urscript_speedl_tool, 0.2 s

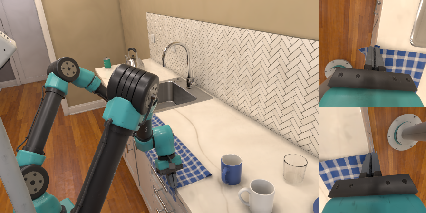R -11 709 824, 13 94 -33, -93 0 -37, 3. L -240 706 1396, -18 86 48, 93 -1 36, 2. Camera 1639, -4 42 91, 100 9 0

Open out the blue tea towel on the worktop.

speedl(in_tool([0.000, 0.013, 0.006, 0.04, -0.01, -0.09]), a=5) # right
rq_move(193) # right
speedl(in_tool([0.000, 0.000, 0.000, 0.00, 0.00, 0.00]), a=5) # left
rq_move(255) # left
